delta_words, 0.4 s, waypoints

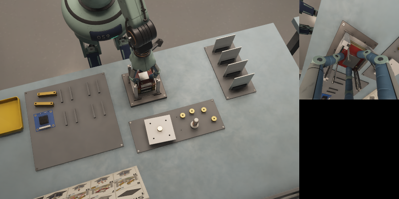R -24 1056 582, 0 100 -4, 29 -4 -96, 41, tips 0 -23 145, 27 15 146, -27 15 147. Base. Camera 1136, 0 91 41, 100 0 0

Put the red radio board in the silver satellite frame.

R down 1 tipaway 0 open 16t500491501i507505500m496503500 B500500500
